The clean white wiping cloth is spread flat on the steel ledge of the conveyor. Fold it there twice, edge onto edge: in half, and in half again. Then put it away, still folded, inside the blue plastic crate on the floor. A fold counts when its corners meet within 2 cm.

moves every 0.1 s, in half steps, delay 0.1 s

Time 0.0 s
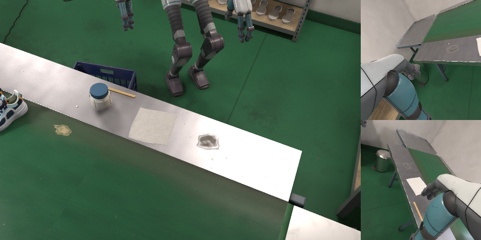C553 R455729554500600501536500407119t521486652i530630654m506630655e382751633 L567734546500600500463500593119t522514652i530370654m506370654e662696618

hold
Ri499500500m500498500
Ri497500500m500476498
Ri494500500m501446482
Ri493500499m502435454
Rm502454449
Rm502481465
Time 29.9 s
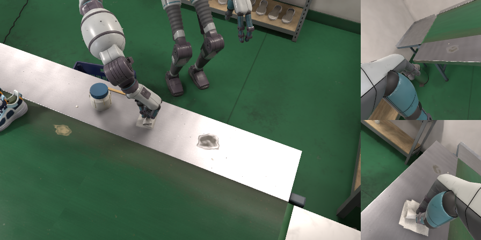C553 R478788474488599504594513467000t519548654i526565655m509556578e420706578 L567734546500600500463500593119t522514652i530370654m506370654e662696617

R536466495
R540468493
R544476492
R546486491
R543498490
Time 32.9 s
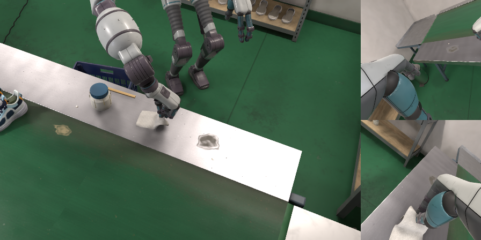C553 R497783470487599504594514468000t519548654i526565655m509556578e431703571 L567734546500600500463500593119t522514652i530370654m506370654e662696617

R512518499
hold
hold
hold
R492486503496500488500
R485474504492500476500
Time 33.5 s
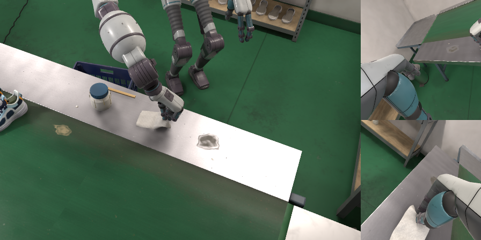C553 R499785470488599503594512468000t519548654i526565655m509556578e430704571 L567734546500600500463500593119t522514652i530370654m506370654e662696617

R479474506491500469500
R482478503491500469500 L498498501
R487488502491500469500
R491492502490500467500
R490496503489500468500
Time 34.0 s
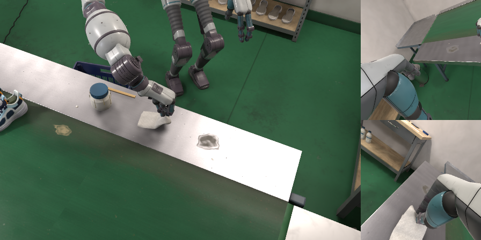C553 R497779471516599495593484468000t519548654i526564655m509556578e417712579 L567734546500600500463500593119t522514652i530370654m506370654e662696617

R490498503489500468500
R492500503490500470500
R496506501492500473500
R504518499495500484500
R510526497
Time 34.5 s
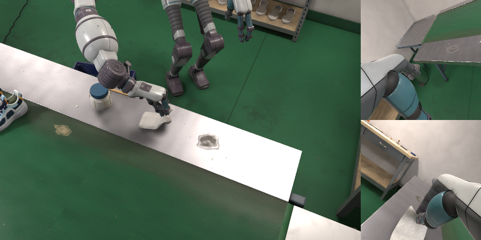C553 R496779471540591486586458471000t519547654i526564655m509556578e411721584 L567734546500600500463500593119t522514652i530370654m506370654e662696618

R509518498500500497500
R503506500
hold
L500500500
hold
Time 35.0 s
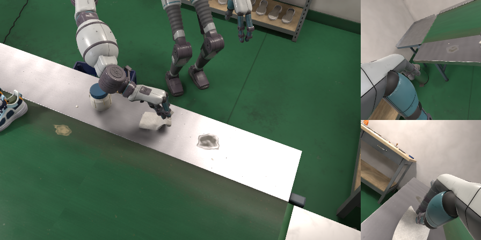C553 R497782471542590486585456471000t519547654i526564655m509556578e412722583 L567734546500600500463500593119t522514652i530370654m506370654e662696617

hold
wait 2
R484504505
R466508508501502502500
R459512509
R463516508501500504500
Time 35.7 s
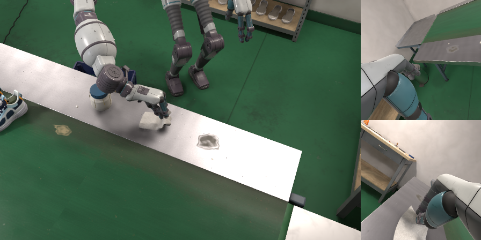C553 R494783471541590486585457470000t519547654i526564655m509556578e410722585 L567734546500600500463500593119t522514652i530370654m506370654e662696617

R468518507505500516500
R472514503508500524500
R486506501505500516500
R496500501502500506500
hold
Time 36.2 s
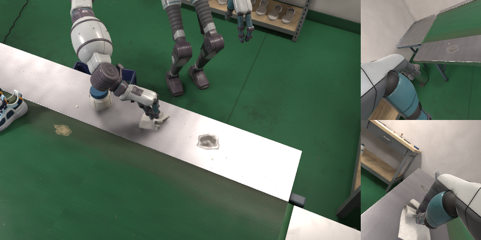C553 R485787473530595489590468469000t519547654i526564655m509556578e409720586 L567734546500600500463500593119t522514652i530370654m506370654e662696617

R500500500
hold
hold
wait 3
R493498500500514500500
R487494502500528500500
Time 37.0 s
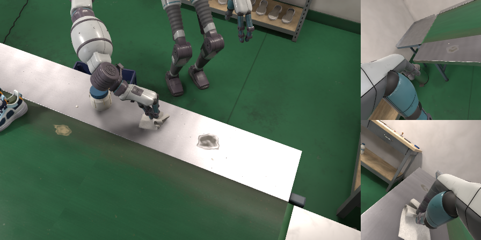C553 R485787473530595490590469469000t519547654i526564655m509556578e409720586 L567734546500600500463500593119t522514652i530370654m506370654e662696617

R484492505500532500500
R488492504500530500500
R492496503500518500500
hold
hold
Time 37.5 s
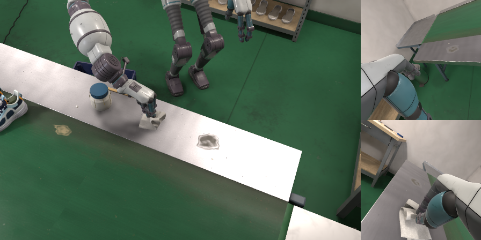C553 R482785474526595483580469448000t519547654i526564655m509556578e402718593 L567734546500600500463500593119t522514652i530370654m506370654e662696617

hold
R502502499504498509500
R506502498510494520500
R508502497512494523500
R505504496514494525500
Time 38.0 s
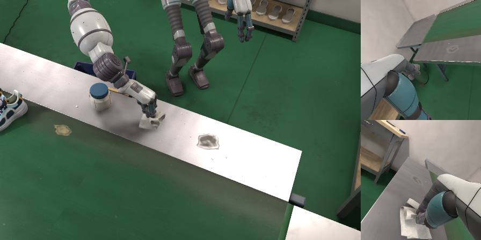C553 R482786474520597487583476449000t519547654i526564655m509556578e404715591 L567733546501600500463500593119t522514652i530370654m506370654e662696617

R503504498514494525500
R505502496514494525500
R506502498512494523500
R505502496511494522500
R502502499508496514500
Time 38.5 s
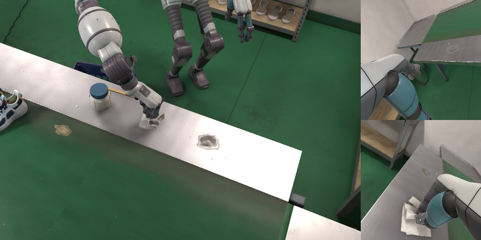C553 R482787474497600501588503453000t519548654i526564655m509556578e416707581 L567734546500600500463500593119t522514652i530370654m506370654e662696617

hold
hold
L498500501
Rt504514496i502488496m500500501
Rt503507497i500496498m500499505
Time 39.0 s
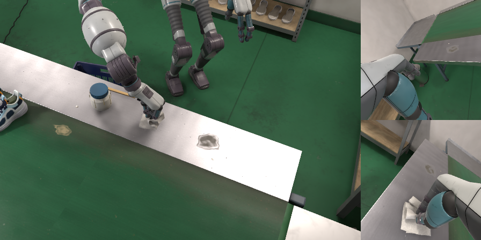C553 R482787474493600503588508454000t519548654i526564655m509556578e417706580 L567734546500600500463500593119t522514652i530370654m506370654e662696617

R500500500t503497499i499507500m500499507
R500500500t502493499i498509499m500498510
Rt503493500i498514500m500499509
Ri498510500m499500507
Ri499504500m500500503
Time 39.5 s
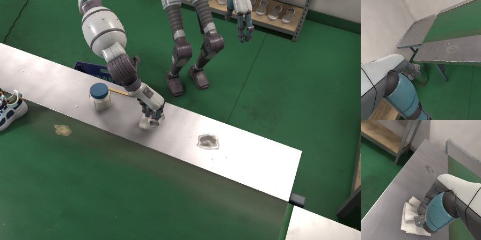C553 R482787474493600503588508454003t521541653i524575655m509553591e417706580 L567734546500600500463500593119t522514652i530370654m506370654e662696617

Rm500501501
Ri500499500
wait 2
R484504502504500505500t500497500i500503500
R468506507506500508500t499494500i499507500
R456504508t500492500i499509500
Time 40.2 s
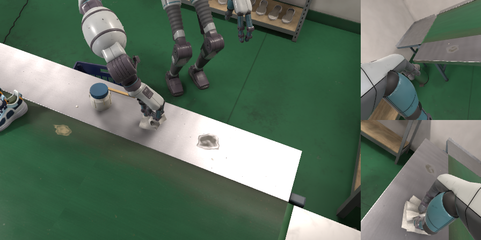C553 R480788474490599505588511454008t522538653i524578655m509554593e417706580 L567734546500600500463500593119t522514652i530370654m506370654e662696617

R452502509t500494500
R452500509501500502500
R453498511
R456492508
R460482507 L500500500
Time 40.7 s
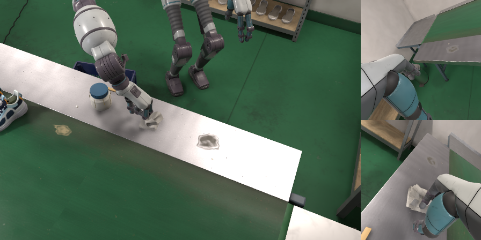C553 R467788477489599506588513454019t521531653i523586655m509554593e411707585 L567734546500600500463500593119t522514652i530370654m506370654e662696617

R476468505
R492460503
R500472500
hold
hold
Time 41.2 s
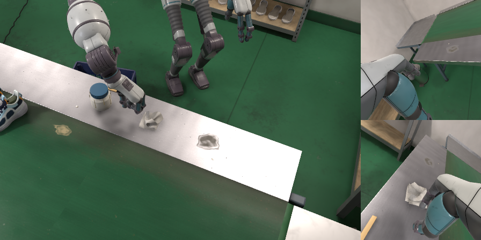C553 R463781478489599506588513454019t521531653i523586655m509554593e409706587 L567734546500600500463500593119t522514652i530370654m506370654e662696617

R499500498
hold
R509494498499496498500t500497500i499503500
R522484493498488497500t500493500i499506500
R533480490498484497500t500490500i499509500
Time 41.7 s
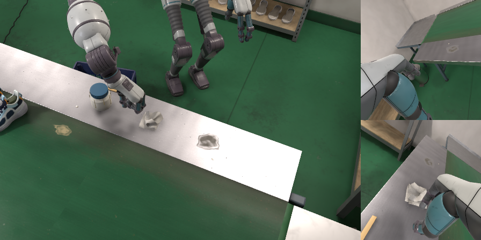C553 R464780477490599506589512456021t521529653i522587655m509554593e411705586 L567734546500600500463500593119t522514652i530370654m506370654e662696617

R539484488498486497500t500489500i499510500
R539488485498490497500t500489500i499511500
R542492486499494498500t500489500i500511500
R542500486500496500500t500489500i500511500
R542506486t500491500i500508500
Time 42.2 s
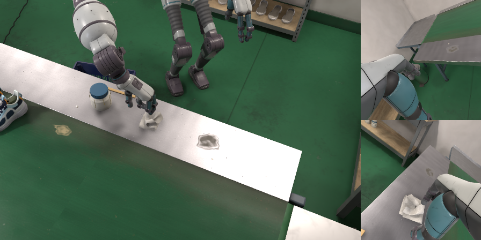C553 R474776474491600503593509465044t521514653i521602655m509554593e416704581 L567734546501600500463500593119t522514652i530370654m506370654e662696617

R542510486
R538512487
R526510491
R512506496
hold
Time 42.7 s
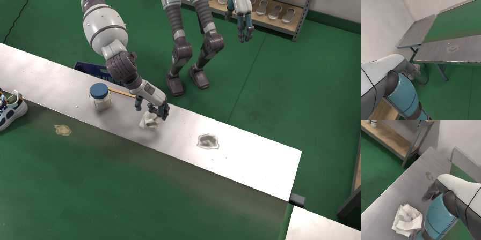C553 R483779470491600503594510466057t521505654i521610655m509554593e423704576 L567734546500600500463500593119t522514652i530370654m506370654e662696617

hold
hold
R497516500
R494532499
R483538500500500497500
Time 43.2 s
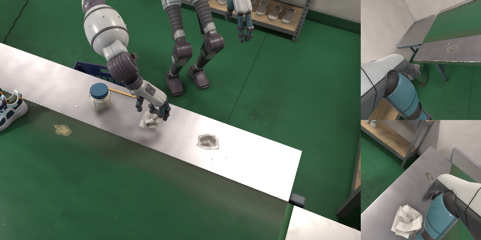C553 R484781470491600503594509466057t521505653i521610655m509554593e423705575 L567734546500600500463500593119t522514652i530370654m506370654e662696617

R474530502
R465518504
R461506505
R458502507
R456502505
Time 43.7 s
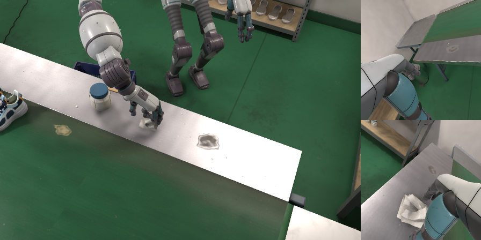C553 R475787471492600503594508466057t521505653i521610655m509554593e419708578 L567734546500600500463500593119t522514652i530370654m506370654e662696617

R458504504
R462504503
R478502501
R493500500
hold
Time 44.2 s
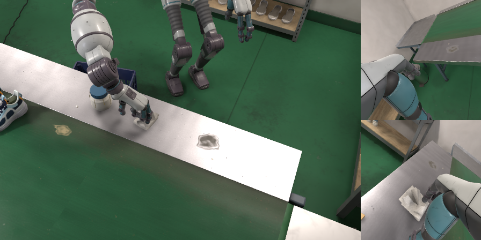C553 R467787472493600503594508466057t521505653i521610655m509554593e416709580 L567734546500600500463500593119t522514652i530370654m506370654e662696617

hold
R504500499t500501500i500499500
R507500500499500498500t500504500i500496500
R509500498t500508500i500492500
R508502497498500497500t500510500i500490500
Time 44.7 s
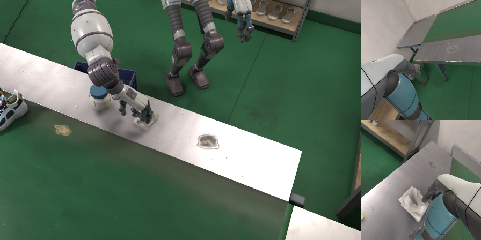C553 R468787472493600502594507466051t521509654i521606655m509554593e416709580 L567734546500600500463500593119t522514652i530370654m506370654e662696617

R508502497t500510500i500489500
R509502498500500497500t500510500i500490500
R509500498499500496500t500509500i501490500
R508500497t500509500i501489500
R506500498499500498500t500509500i501494500
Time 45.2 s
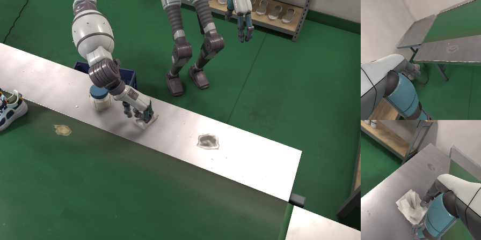C553 R470788471496600501594504466030t521523654i522591655m509554593e416710580 L567734546500600500463500593119t522514652i530370654m506370654e662696617

R509500498499500498500t500510500i501494500
R509502498499500496500t501501499i501496499
R508500497t501508498i502487498m500500498
R508500497498500497500t500502500i500498500m500500501
R509500498t500505500i500498500m499500500
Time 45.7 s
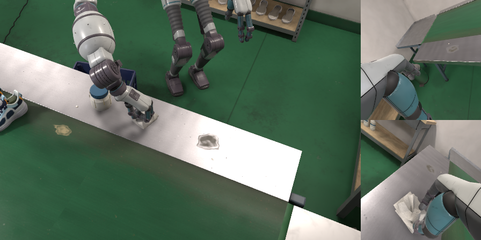C553 R472788470499600500594501466011t522534652i524578654m509554592e416711580 L567734546500600500463500593119t522514652i530370654m506370654e662696617

R504500499t501511498i501492498m500500497
R502500499t501513497i502488497
Rt500507498i500494498m500500496
Rt500500501i500501501m500500496
Rt499496502i499504502m500500496
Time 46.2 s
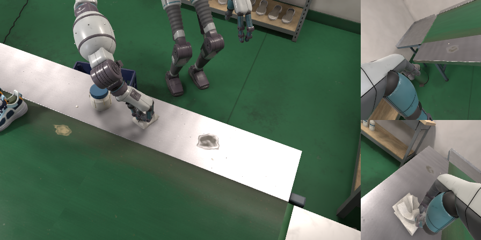C553 R473788470499600500594501466000t522545651i525571652m509555587e417711579 L567734546500600500463500593119t522514652i530370654m506370654e662696617

Rt499496502i499504502m500500496
Rm500500497
Rm500500499
Rm500500502
Rt500499500i500501501
Rt500497500i499504501m500500503
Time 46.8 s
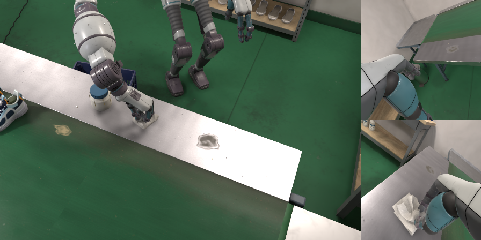C553 R473788470499600500594501466004t521541653i524575654m509555585e417711579 L567734546500600500463500593119t522514652i530370654m506370654e662696617

Rt500494500i499507500m500500503
Rt500493500i499507500
Rm500500503
Rm500500503
R502500503i500501500m500500503
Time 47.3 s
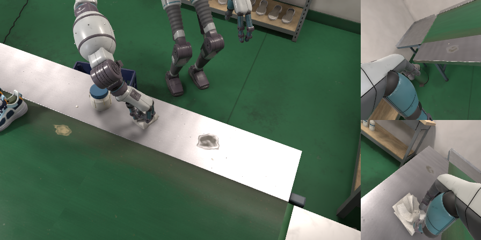C553 R473788470499600500594501466015t521533653i523582655m509555589e417711579 L567734546500600500463500593119t522514652i530370654m506370654e662696617

R503498508500500497500m500500503
R504496512
R504496512
R504496509
hold
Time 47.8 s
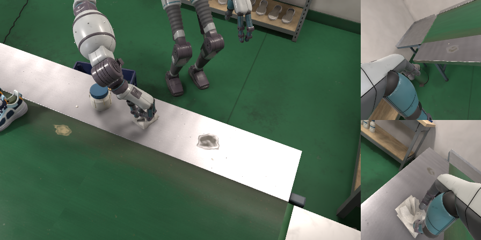C553 R474787473500600500594500466016t521533653i523583655m509554592e415711581 L567734546500600500463500593119t522514652i530370654m506370654e662696617

R501500502
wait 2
R498502501t500502500i500497500
R497504502t500504500i500495500
R497504502
R497502502t500503500i501495500
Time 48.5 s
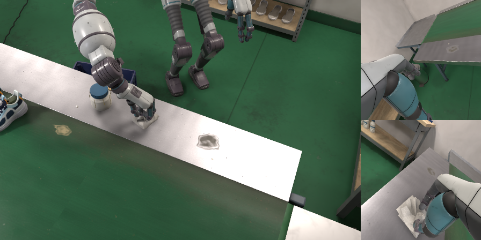C553 R474788473500600500594500466011t521535653i523580655m509554592e414711582 L567734546500600500463500593119t522514652i530370654m506370654e662696617

Rt500503500i501495500
Ri501495500
Rt500503500i500495500
Rt500503500i500495500
Rt500503500i501495500
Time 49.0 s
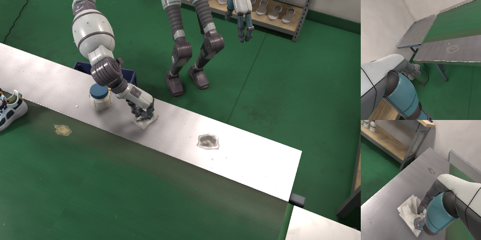C553 R474788474500600500594500466004t522539653i524572655m509554593e414711582 L567734546500600500463500593119t522514652i530370654m506370654e662696617

Rt500503500i501495500
Rt500503500i501495500
Rt500504500i501495499
Ri501495499
Rt499504500i500496499
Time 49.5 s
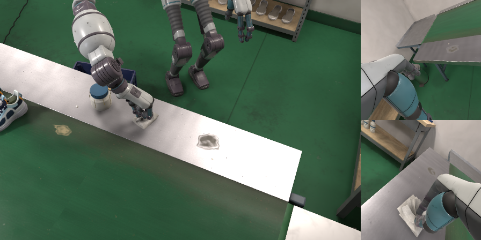C553 R474788473500600500594500466000t522544653i526565655m509554593e414711582 L567734546500600500463500593119t522514652i530370654m506370654e662696617

Rt500504500
Rt500505500
Rt500506500
R499498498499502498500t500507499
R498490497498510494500t501508499
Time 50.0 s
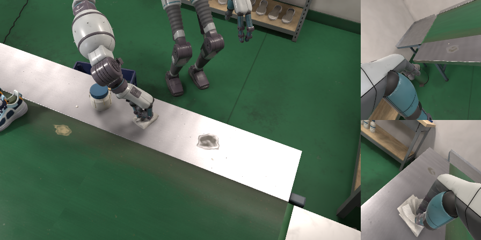C553 R474788473500600500594500466000t521546654i525564655m509554593e414711582 L567734546500600500463500593119t522514652i530370654m506370654e662696617

R496482495496518488500t501506499i500501500
R495478494494522485500t501506498i501497499m500500499
R497478492494522485500t501509497i501492498m500499496
R500480490491520484500
R503482488489518486500m500500496
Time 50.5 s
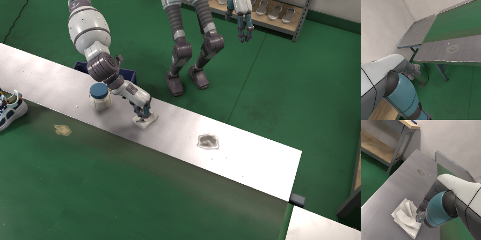C553 R473783471511599494586487450000t520551653i525566655m509554590e407712588 L567734546500600500463500593119t522514652i530370654m506370654e662696617

R502484489489516486500m500500496
R503486490490512487500t502505499i501495499m500500496
R501494494m500500497
R500498497498502497500t501502500i500499500m500501500
Rt501502499i500501500m500500504
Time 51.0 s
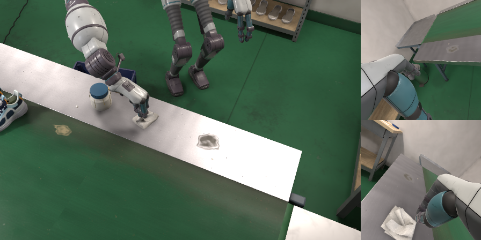C553 R474779468520597485578476443000t520549654i525564655m509554584e404713592 L567734546500600500463500593119t522514652i530370654m506370654e662696617

Rm500500506
R500500500t501504498i501497499
Rt501505499i501495499m500500501
Rt501505499m500500498
R498500501504494505500t501502499i500499499m500500499
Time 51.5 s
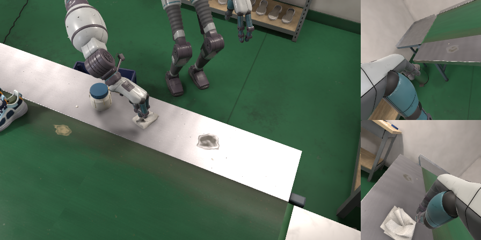C553 R474779468520597485578475443000t521550653i525566655m509554590e403713592 L567734546500600500463500593119t522514652i530370654m506370654e662696617

R496500505507488510500t501493500i499509501m500500501
R496500505507484512500t501487500i499510499m500500504
R495502504508484514500t501484500i498516500
R495502504508484514500t500489500
R495504504508484514500t500495500i499506500e522498479
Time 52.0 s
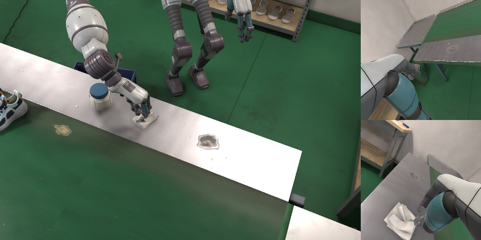C553 R473779470513599492586485451006t522538653i524576655m509554592e407711588 L567734546500600500463500593119t522514652i530370654m506370654e662696617

R496506505509482516500t500499500
R496510505509482516500
R497514502506488511500
R497520502503494508500
R498522501
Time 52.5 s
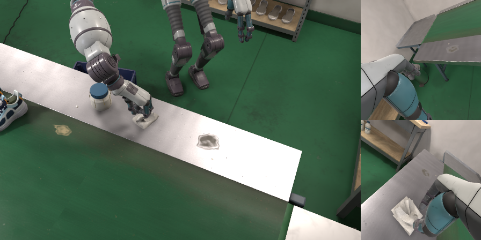C553 R471782471501600500593499464014t522533653i523582655m509554593e414710582 L567734546500600500463500593119t522514652i530370654m506370654e662696617

R500522500
R500522500
R502520499
R502514499
R500506500
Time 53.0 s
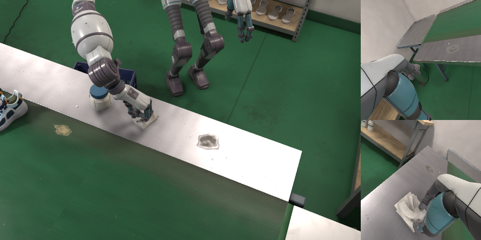C553 R471788471500600500593500464014t522533653i523582655m509554593e415712581 L567734546500600500463500593119t522514652i530370654m506370654e662697617

hold
hold
R500498500t500503500i500497500
R500498500t500506500i500495500
R500498500i500495500
Rt500505500i501495500
